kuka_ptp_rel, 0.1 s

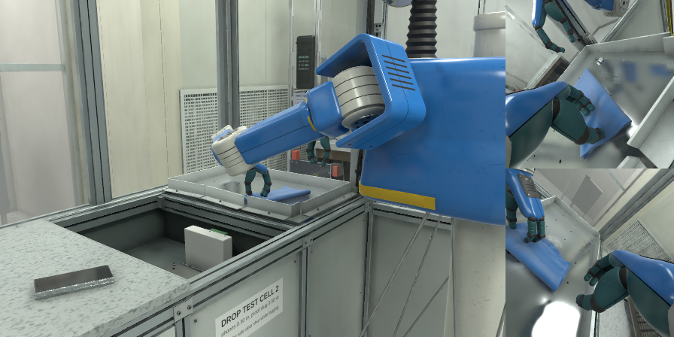R joints 9 20 2 139 9 -109 22, 465 -264 118, 5 -1 -100, 98 -21 5, 30, tips 15 24 124, 21 69 125, 4 70 125. L joints 62 19 -56 61 95 -70 -64, 578 -70 23, -1 -2 -100, 25 97 -2, 40, tips 15 -19 125, 21 -74 125, 4 -75 126. Torso joints 568. Base. Camera -297 1019 418, 62 -75 -21, -77 -63 -1

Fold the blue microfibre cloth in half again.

R: GRIP(30.7)
L: PTP_REL {A1 -0.18, A2 -0.06, A3 -0.08, A4 0.06, A5 -0.12, A6 0.17, A7 0.00}
L: GRIP(27.6)
